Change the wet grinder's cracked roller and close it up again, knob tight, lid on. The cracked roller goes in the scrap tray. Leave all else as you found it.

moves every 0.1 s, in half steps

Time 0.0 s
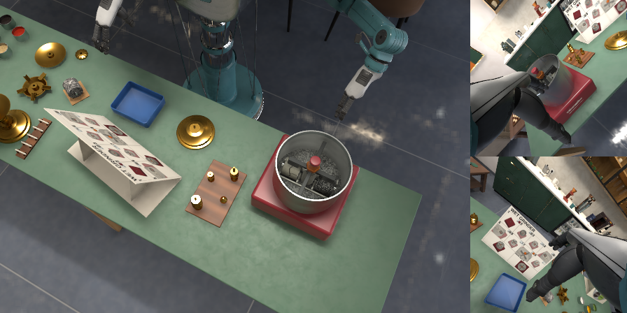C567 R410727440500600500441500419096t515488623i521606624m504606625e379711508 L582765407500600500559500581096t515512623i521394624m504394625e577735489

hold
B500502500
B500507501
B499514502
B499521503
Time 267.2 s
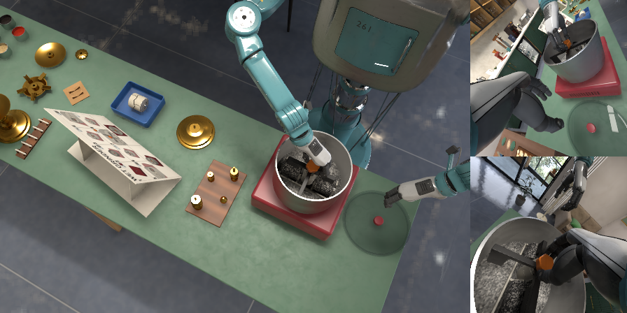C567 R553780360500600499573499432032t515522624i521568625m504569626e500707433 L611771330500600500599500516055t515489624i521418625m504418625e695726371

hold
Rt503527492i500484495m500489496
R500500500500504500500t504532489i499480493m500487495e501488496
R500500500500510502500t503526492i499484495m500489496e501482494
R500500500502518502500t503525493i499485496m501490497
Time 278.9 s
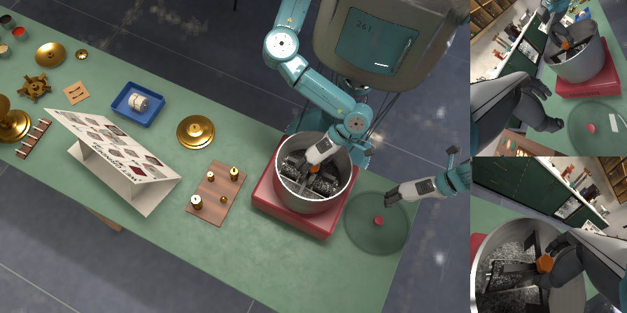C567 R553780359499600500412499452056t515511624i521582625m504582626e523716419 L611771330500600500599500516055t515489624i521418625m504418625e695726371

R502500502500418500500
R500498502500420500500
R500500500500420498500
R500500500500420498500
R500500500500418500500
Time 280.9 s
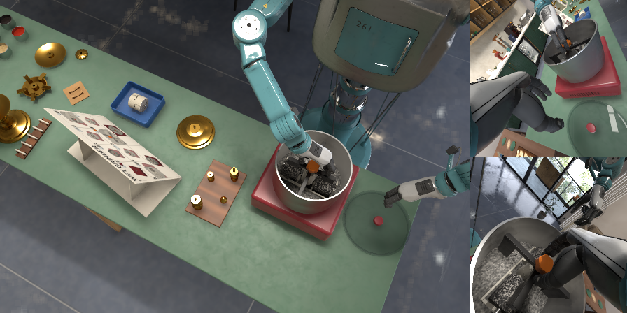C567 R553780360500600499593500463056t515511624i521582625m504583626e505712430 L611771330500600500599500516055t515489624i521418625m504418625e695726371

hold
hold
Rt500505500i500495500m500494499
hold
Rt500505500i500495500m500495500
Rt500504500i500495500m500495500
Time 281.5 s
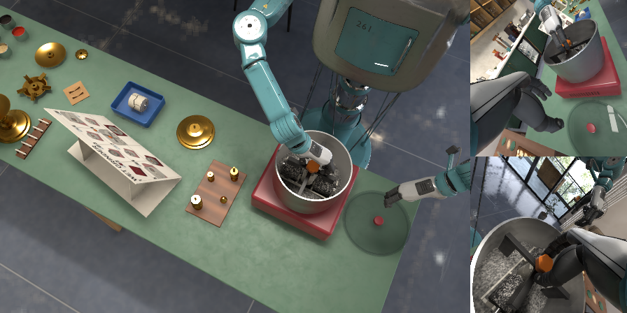C567 R553780360500600499593500464047t515516625i521577625m504577625e505712429 L611771330500600500599500516055t515489624i521418625m504418625e695726371

Rt500504500i500495500m500495500
Rt500504500i500495500m500495500
Rt500504500i500495500m500495500
Rt500501500i500495500m500495500
Rt500499500i500495500m500495500
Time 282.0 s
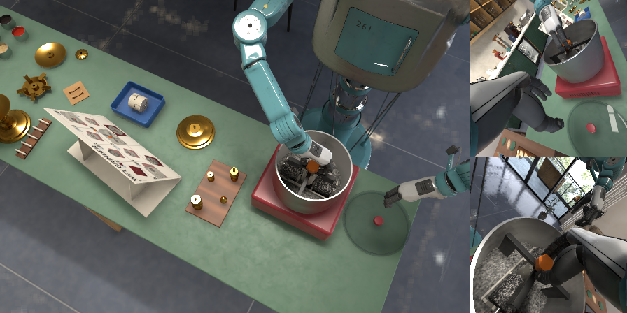C567 R553780360500600499593500464036t515519625i521570625m504570625e505712429 L611771330500600500599500516055t515489624i521418625m504418625e695726371

Rt500506499i500497499m500499499
Rt501521495i499490497m500495498
Rt503534489i499482494m500491496
Rt503538486i499478492m500488495
R500500500i499477492m500487496
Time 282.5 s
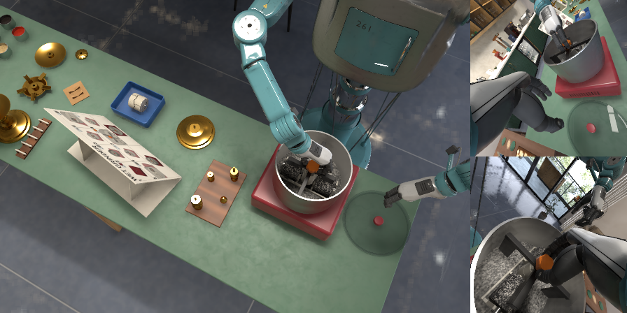C567 R553780360500600499593500464031t516523624i521568625m503569625e505712430 L611771330500600500599500516055t515489624i521418625m504418625e695726371

hold
Ri499477492m501487496
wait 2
R500500498500504500500
R500500498500510500500
R500500498500518500500
R500500498500524500500
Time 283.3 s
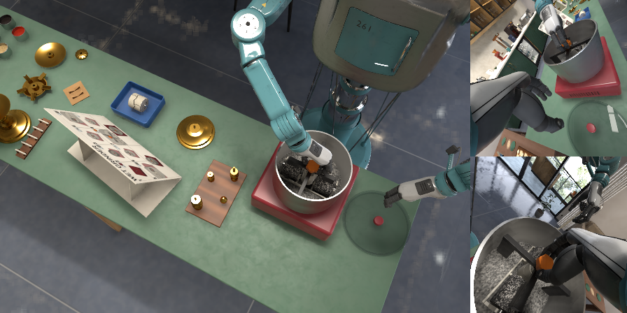C567 R553780360500600499590500456031t515523624i521568625m504569625e503712430 L611771330500600500599500516055t515489624i521418625m504418625e695726371

R500500498500530500500
R500500498500536500500
R500500498500540500500e487470502
R500500498500540500500
R500500498500538500500
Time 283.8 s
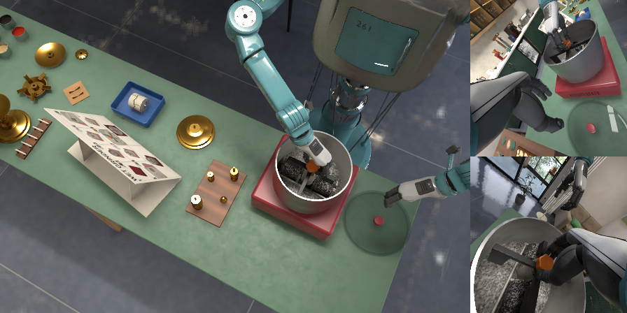C567 R554780360500600499571500429031t514523624i521568625m504569625e500706432 L611771330500600500599500516055t515489624i521418625m504418625e695726371

R500502498500538500500
R498500498500532500500e501476494
R498500498500524500500
R498500498500514500500
hold
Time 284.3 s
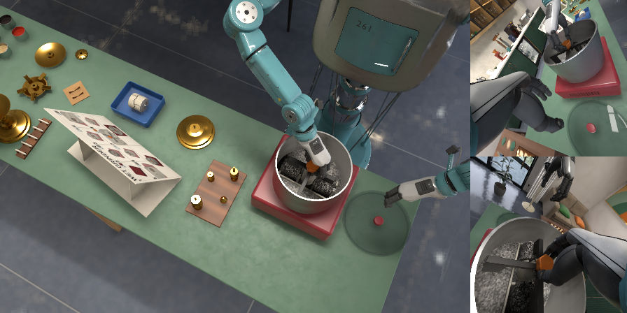C567 R554780360500600499555499416031t513523624i521568625m504569625e500701431 L611771330500600500599500516055t515489624i521418625m504418625e695726371

hold
Rt507536486m500486494
hold
R498500498502506500500
R498500498502512500500
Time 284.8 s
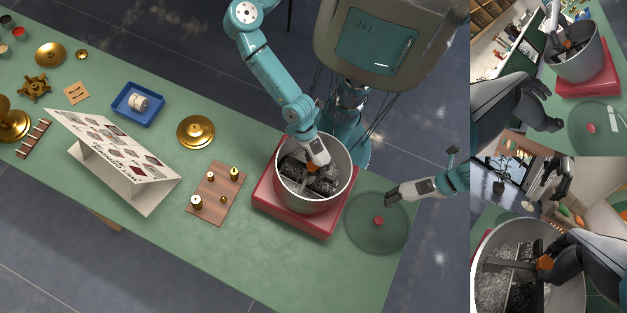C567 R554780360500600500553500415031t514522624i521568625m504569625e500701431 L611771330500600500599500516055t515489624i521418625m504418625e695726371

R498500498500518500500
R498500498500528500500
R498500498500534500500e500512502
R498500498500536500500
R498500498500536500500
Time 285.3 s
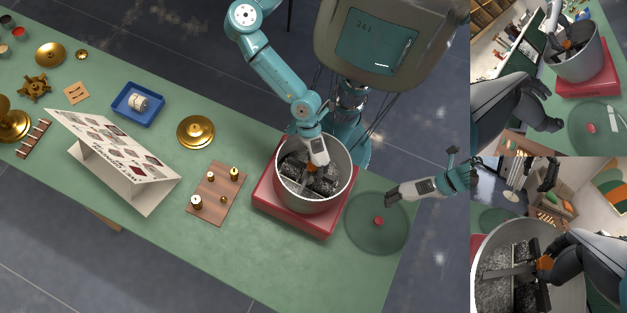C567 R554780360500600500530500405031t513522624i521567625m504569625e500704432 L611771330500600500599500516055t515489624i521418625m504418625e695727371

R498500498500538500500t508537486m501486495
R498500498500538500500
R496500497500536500500
R496500497500532500500
R496500497500528502500
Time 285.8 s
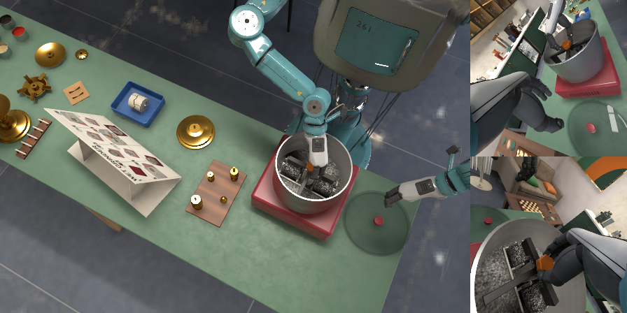C567 R554780359500600500501500400031t511522624i522567625m504569625e501709431 L611771330500600500599500516055t515489624i521418625m504418625e695726370

R496500497500520502500t511537486
hold
R496500499
hold
Rt513537486
hold
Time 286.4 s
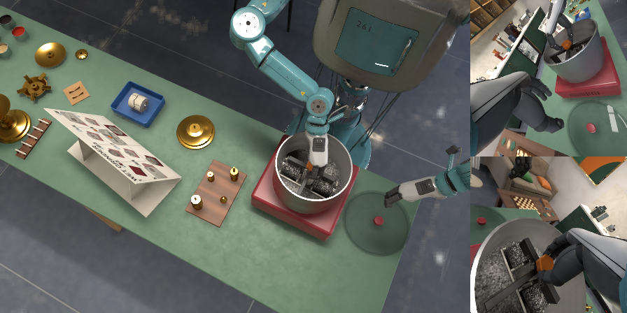C567 R554780359499600499495499400031t512522624i522567625m504569625e502710431 L611771330500600500599500516055t515489624i521418625m504418625e695726370

R496500499500508500500
R496500499500516500500
R496500497500526500500e514502489
R496500497502534500500
R496500499500536500500t513538486
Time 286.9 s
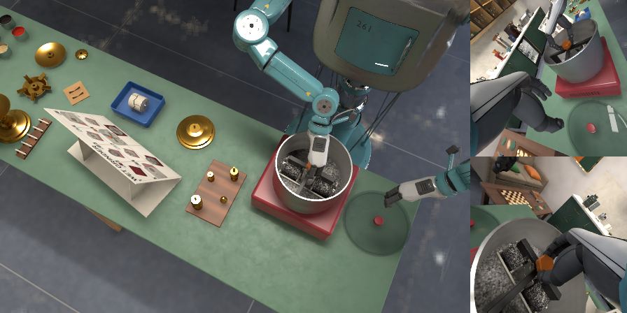C567 R554780359500600500477500403031t512522624i522567625m505569625e505711429 L611771330500600500599500516055t515489624i521418625m504418625e695726371

R498500500500538500500
R498500500500538500500
R496500499502538500500t515538485
R496500501502538500500
R496500501500538502500
